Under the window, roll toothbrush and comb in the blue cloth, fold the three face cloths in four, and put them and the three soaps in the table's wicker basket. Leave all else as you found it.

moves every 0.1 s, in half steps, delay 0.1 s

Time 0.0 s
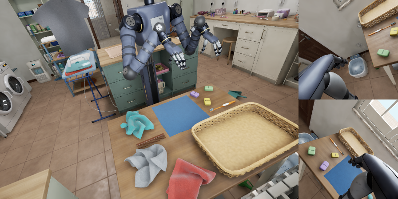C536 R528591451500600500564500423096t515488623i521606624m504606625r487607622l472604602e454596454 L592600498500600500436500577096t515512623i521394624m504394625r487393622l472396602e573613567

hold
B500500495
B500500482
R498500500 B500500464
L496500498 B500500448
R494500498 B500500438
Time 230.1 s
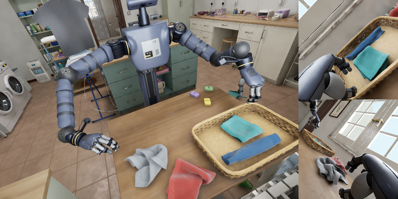C536 R439629338567571477567429477050t515515624i524579625m507580625r490540566l478539559e380571417 L597615385500600497477503597040t515480624i524426625m506425626r490460566l479461560e599606480

hold
R500500500500502500500t500501500 L498500502500502500500
R502498498504512498500i500499500m500499500 L484498505496506500500
R506496498510522497500i500500501m499500500 L469494510492512499500
R506494498514526497500t501505500i500498500m500498500r500500499 L461492512492514501500
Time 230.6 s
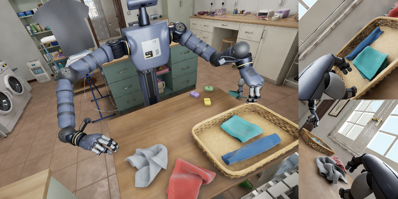C536 R440629338566571475565429471049t515515624i524579625m507579625r490540566l478539559e377570419 L595615385500600495481505598040t515480624i524426625m506425626r490460566l479461560e599607482

R506494498516526497500t500502500i500497500m500497500r499500500 L461492514492514501500
R506496496516526497500t501507499i500496499m500496499r500500499 L461494512492514501500
R506496494516526497500t500501500i500497500m500497500r500500501 L461496512492514501500
R508496495518526497500t500504500i500498500m500498500r500500499 L463494512490514501500
R508496497520526497500t500499500r500500501 L463494512490514501500
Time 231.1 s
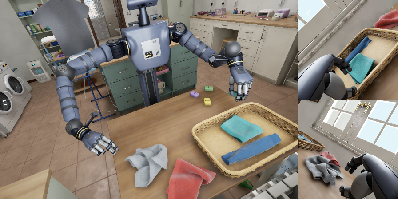C536 R441628337561573470553434447040t515520624i524575625m506575625r490540566l478539559e373568424 L585613388498599487494513599040t515480624i524426625m506425626r490460566l479461560e599611486

R506496496520524497500t500504500i500498500m500498500r500500499 L461492512490514501500
R506498494520524497500t500499500i500499500m500501500r500500501 L461494512492514501500
R506498494520524497500t500504500i500498500m500498500r500500499 L463494512492514501500
R506500494522522497500t500499500r500500501 L463494512492514501500
R506500494522522497500t500504500i500498500r500500499 L461494512492514501500
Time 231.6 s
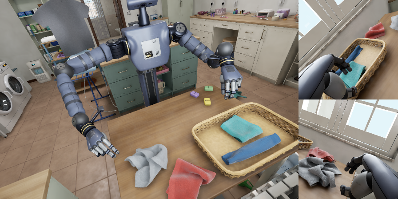C536 R443628336557577472536446424035t515523624i524573625m506574625r490540566l478539559e371567426 L574611391495598479506522597040t515480624i524426625m506425626r490460566l479461560e598614489

R508500495524522498500t499500500i500498500m500498500r500500501 L461494512490514501500
R506502494526520498500t500504500i500498500r500500499 L461494512490516501500
R507500492524520498500t500499500i500498500m500498500r500500501 L463492512492516501500
R507502492526520498500t500504500i500498500r500500499 L463494512492514501500
R506504494526518498500t500499500m500498500r500500501 L461494510492514501500
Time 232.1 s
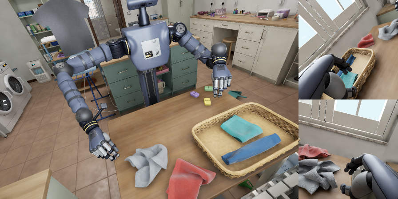C536 R445628334554582479519464408030t515525624i524570625m506571625r490540566l478539559e372566425 L564609394491595471519530594040t515480624i524426625m506425626r490460566l479461560e597616492

R507500492526516498500t500504500i500498500r500500499 L461494510492514501500
R505506492528516498500t500500501m500497500r500500501e517480481 L463494512490514501500
R505504490528516498500t500504499i500498499m500498499r500500499e517490481 L461494512490514501500
R505508492528514498500t499500500i500498500m500498500r500500501e515498483 L461494512492514501500
R507506492528514498500t500500499 L461494512492514501500
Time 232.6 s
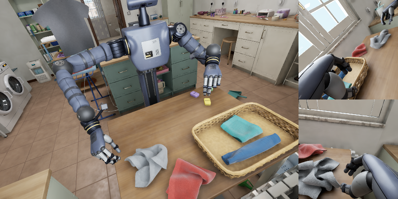C536 R446629333554584493503489401024t515528624i524567625m506567624r490540566l478539559e376562420 L553608396486592465530538587040t515480624i524426625m506425626r490460566l479461560e595618493

R505508492528512498500t500500501i500499501m500498501 L465496510492514501500
R507506492528512498500t501505499i500499500m500499500r500500499 L480496507
R505508492530510498500t500502500i500498500m500498500r500500499 L494498504498504500500
R507508490530510498500t500505499i500496499m500497499
R505510492528508498500t500499500i500499500m500499500
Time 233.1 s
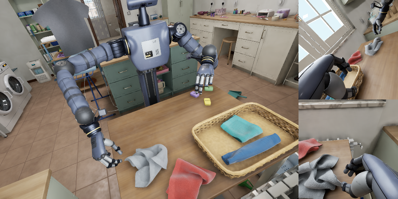C536 R448632331556582510493517402019t515531624i524565625m506565625r490540566l478539559e382562414 L547607398483591462537542583040t515480624i524426625m506425626r490460566l479461560e595619494

R504504494516506497500t500504499i500498499m500498499 L500500498
Rt500497501i500501501m500500501
R500498502500500500500
hold
R500502500t500499500
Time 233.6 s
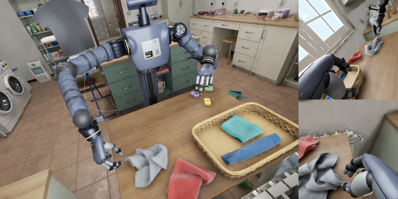C536 R449632331558580516490527404019t515530624i524564626m506564626r490540566l478539559e384562412 L547607398483591462537542583040t515480624i524426625m506425626r490460566l479461560e594619494

R508512503
R516522505t500501500
R518526505
R518524505i500499499
R518526507m500499500
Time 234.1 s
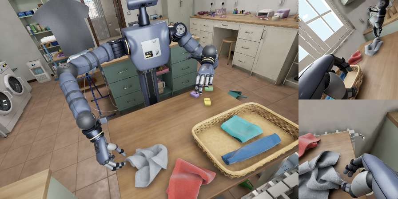C536 R452637332558580516490527404019t515530624i524564626m506564626r490540566l478539559e386564411 L547607398483591462537542583040t515480624i524426625m506425626r490460566l479461560e594619494

R518524507
R512516505
hold
hold
Rt500504500i500497501m500495500
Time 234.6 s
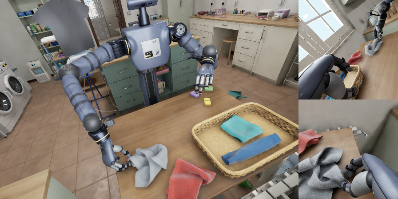C536 R455641333558580516490527404018t515530624i524563625m506563626r490540566l478539559e388565410 L547607398483591462537542583040t515480624i524426625m506425626r490460566l479461560e594619494

Rt500505500m500494500
Rt500505500i500495500m500494500
Rt500505500i500493500m500494500
Rt500505500i500494500m500494500
Rt500505500i500494500m500494500
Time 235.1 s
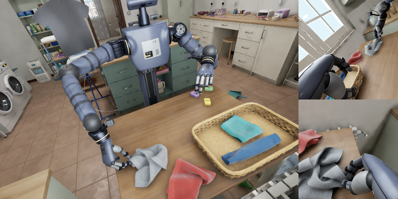C536 R455641333558580516490527404003t515537625i524556626m506554626r490540566l478539559e388565410 L547607398483591462537542583040t515480624i524426625m506425626r490460566l479461560e594619494

Rt500505500i500493499m500494499
Rt500507500i500493499m500493499
Rt500508499i500493498
Rt500515495i498494498m499492496r500500499l501500499
Rt501525490i496489496m498488493r500500497l501500497
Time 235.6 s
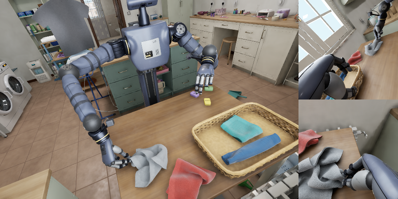C536 R455641333558580516490527404000t515539626i525551626m506548626r490540566l479539559e388565410 L547607398483591462537542583040t515480624i524426625m506425626r490460566l479461560e594619494

Rt503531486i495486494m498488492
Rr500500497
Rt503527488r500500497l500500498
Rm499492495l500500498
Rr500500497l500501498
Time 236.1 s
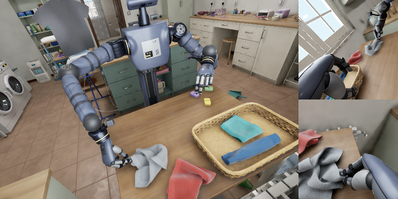C536 R455641333558580516490527404000t516543625i528550626m506544623r490540561l479540555e388565410 L547607398483591462537542583040t515480624i524426625m506425626r490460566l479461560e594619494

R500492502r500500497l500501498
R500478504t502526488m499492495l500501498
R500468504r500501498l500501498e492480503
R500466504l500501498
R501464508498498502500r500501499
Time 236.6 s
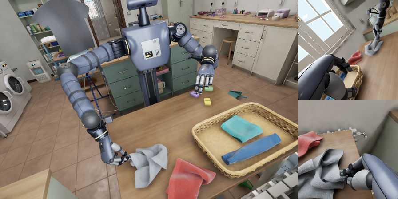C536 R455635333558580516490527404000t516544624i528551626m506544623r490541558l478541552e386562411 L547607398483591462537542583040t515480624i524426625m506425626r490460566l479461560e595620494

R501460510496494506500r499501499
R503456512493490508500
R505454514491490509500r500501499
R505454514491490509500r500501499
R503456512493490510500r500502499
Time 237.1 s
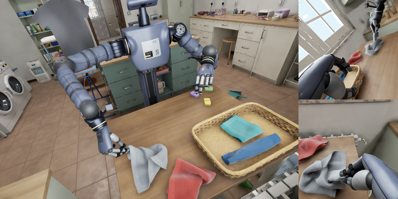C536 R455624337551585515495520402000t516544624i528551626m506544623r490542556l478542551e383557414 L547607398483591462537542583040t515480624i524426625m506425626r490460566l479461560e595619494

R503456512493490510500
R505456512491490509500e491480509
R503464510493492508500e493484508
Re498488504
R500496502500498500500
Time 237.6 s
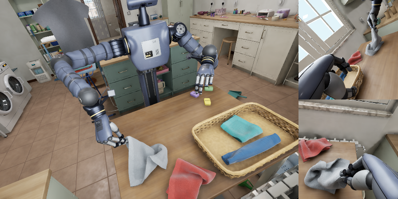C536 R455615339544589513501514401000t516544624i528551626m506544623r490543556l478542551e381553416 L547607398483591462537542583040t515480624i524426625m506425626r490460566l479461560e594619494

hold
hold
hold
hold
hold
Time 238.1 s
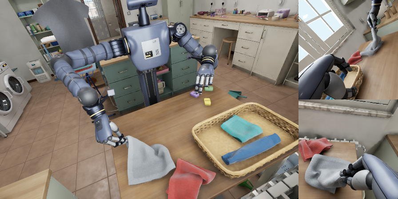C536 R455615339544589513502514401000t516544624i528551626m506544623r490543556l478542551e381553416 L547607398483591462537542583040t515480624i524426625m506425626r490460566l479461560e594619494

hold
hold
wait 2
R503470510496494506500 L482500503496500502500
R507438520489490509500 L462500506492500503500i500501500m500501500
R506422524487488511500 L451500509492500503500
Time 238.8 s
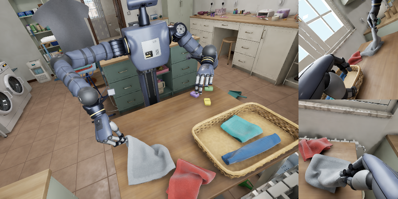C536 R456611340541590512504512401000t516544624i528551626m506544623r490543556l478542551e379551418 L545607398482590460537544582040t515480624i524426625m506425626r490460566l479461560e593621494

R504424524489486513500 L453500509492500503500t500499500
R507424522489486513500 L454500505492500503500
R506428524489486513500 L454502505492500503500m500501500
R502430530489486513500e491476515 L456500505492500503500
R498434536489486511500 L453500507492500503500
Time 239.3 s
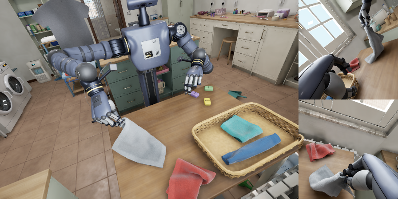C536 R457591347529595506515502401000t516544624i528551626m506544623r490543556l478542551e377546421 L532607399479586453535551578038t515480624i524426625m506427625r490460566l479461560e585627493

R498436538489486511500 L453500507490500505500
R498438536491488513500 L453500507490500505500
R498438536491488513500 L455502507492500503500i500501500
R498440536489486511500 L456502505492500503500m500501500
R496450534491488509500 L454502505492500503500m500501500
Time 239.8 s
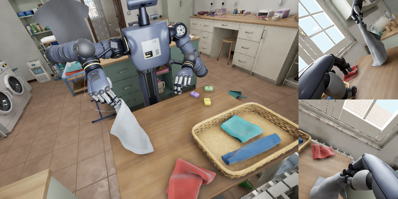C536 R456574356518598499527494404000t516545624i528551626m506544623r490543556l478542551e374543425 L520607401476581446533559574038t515480624i524427625m506427625r490460566l479461560e576633494

R492460532493492508500 L453500507492500503500
R490464527496494506500 L453500507492500503500t500499500
R490466525496494506500 L454502505492500503500
R493476520e493492512 L456502505492500503500
R495486516 L455500507492500505500e472512506
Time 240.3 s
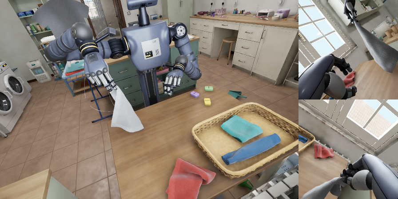C536 R453564364512599494534490407000t516545624i528551626m506544623r490543556l478542551e372542429 L507607402473576440531565569037t515479624i524427625m506428625r490460566l479461560e565638496

R497490512 L453500507492500505500i500501500e486506503
R497492510 L458500505492500503500e492502499
R500494506 L474500502494500502500e496500498
R500498502
L500500500
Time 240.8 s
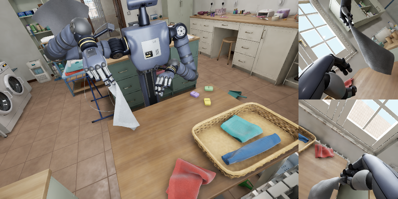C536 R452562366512599494534491407000t516545624i528551626m506544623r490543556l478542551e371541430 L497607403471571435529571564036t515479624i524428625m506428625r490460566l479461560e562639496

hold
hold
hold
hold
hold
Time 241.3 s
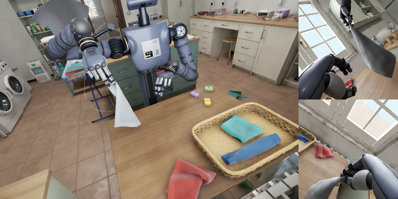C536 R452562366511599494534491407000t516545624i528551626m506544623r490543556l478542551e371541430 L497607403471571435529571564036t515479624i524428625m506428625r490460566l479461560e562639496

hold
hold
hold
hold
hold
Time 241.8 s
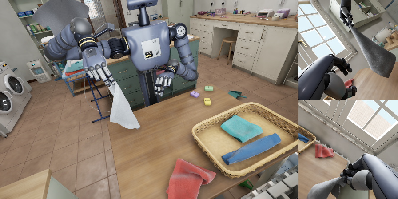C536 R452562366511599494534491407000t516545624i528551626m506544623r490543556l478542551e371541430 L497607403471571435529571564036t515479624i524428625m506428625r490460566l479461560e562639496

hold
hold
hold
hold
hold
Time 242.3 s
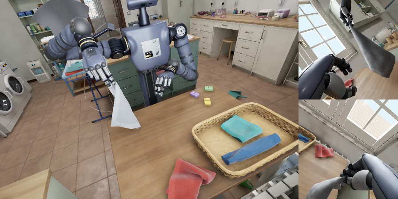C536 R452562366511599494534491407000t516545624i528551626m506544623r490543556l478542551e371541430 L497607403471571435529571564036t515479624i524428625m506428625r490460566l479461560e562639496

hold
hold
hold
hold
hold
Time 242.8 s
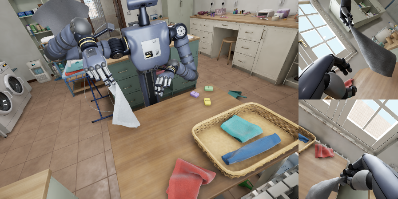C536 R452562366511599494534491407000t516545624i528551626m506544623r490543556l478542551e371541430 L497607403471571435529571564036t515479624i524428625m506428625r490460566l479461560e562639496

hold
hold
hold
hold
hold
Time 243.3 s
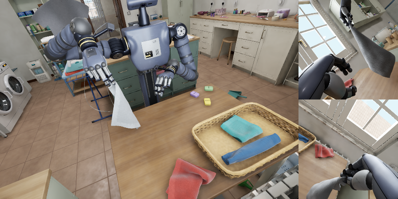C536 R452562366511599494534491407000t516545624i528551626m506544623r490543556l478542551e371541430 L497607403471571435529571564036t515479624i524428625m506428625r490460566l479461560e562639496

hold
hold
hold
hold
hold
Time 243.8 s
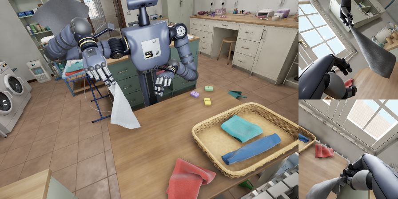C536 R452562366511599494534491407000t516545624i528551626m506544623r490543556l478542551e371541430 L497607403471571435529571564036t515479624i524428625m506428625r490460566l479461560e562639496

hold
hold
hold
hold
hold
